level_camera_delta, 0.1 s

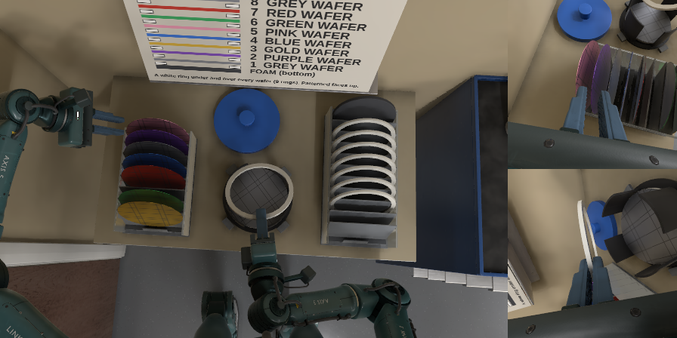R 14 944 66, -5 47 88, 7 88 -47, 4. L -295 923 258, 61 79 6, 2 6 -100, 16. Base. Camera 1957, 0 98 17, 100 0 0

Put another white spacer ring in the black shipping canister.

R496516492500504503496 L498511502489508508500 B500500500
